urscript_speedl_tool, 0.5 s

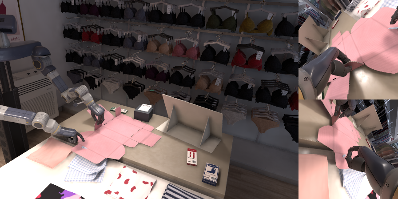R -385 772 992, 21 97 -8, 86 -14 50, 0, tips 33 78 95, 29 110 121, 6 40 64, -9 37 59, -22 38 55. L -292 754 1227, 6 99 11, -91 1 42, 0, tips 14 -39 124, 22 -50 125, 5 -52 125, -10 -42 56, -22 -42 51. Base. Camera 820, 3 41 91, 100 -7 0

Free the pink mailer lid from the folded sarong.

speedl(in_tool([0.009, 0.089, -0.004, -0.05, -0.42, -0.97]), a=5) # right
rq_move(255) # right
set_thumb([0.000, 0.000, 0.000]) # right
set_index([0.000, 0.000, 0.000]) # right
set_middle([0.000, 0.000, 0.000]) # right
set_ring([0.000, 0.000, 0.000]) # right
set_little([0.000, 0.000, 0.000]) # right
speedl(in_tool([-0.001, 0.000, 0.000, 0.00, 0.00, 0.00]), a=5) # left
rq_move(255) # left
set_thumb([0.000, 0.000, 0.000]) # left
set_index([0.000, 0.000, 0.000]) # left
set_middle([-0.001, 0.005, -0.004]) # left
set_ring([0.000, 0.000, 0.000]) # left
set_little([0.000, 0.000, 0.000]) # left
set_base([0.000, 0.000, 0.000])
